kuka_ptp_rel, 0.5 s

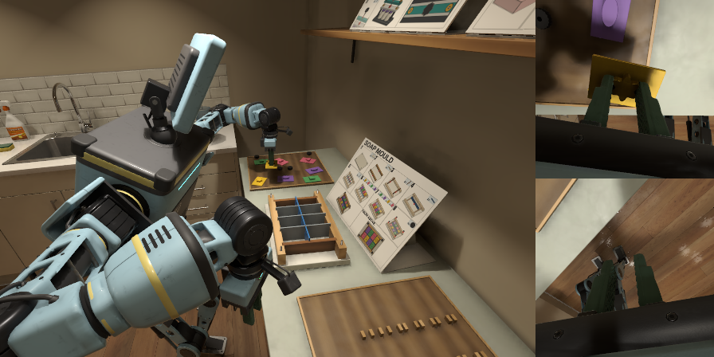R joints 152 69 -111 115 -73 96 59, 420 -360 201, 0 0 -100, -24 -97 0, 22. L joints 132 92 -98 127 95 -98 40, 344 438 125, 0 0 -100, 8 -100 0, 26. Torso joints 417. Base. Camera 519 -677 674, -15 86 -49, 99 15 -4

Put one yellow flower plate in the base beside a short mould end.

R: PTP_REL {A1 0.05, A2 0.04, A3 0.02, A4 0.05, A5 0.01, A6 0.04, A7 0.02}
L: PTP_REL {A1 -1.69, A2 -24.00, A3 -1.03, A4 -3.62, A5 2.79, A6 6.32, A7 -4.07}
L: GRIP(0.7)
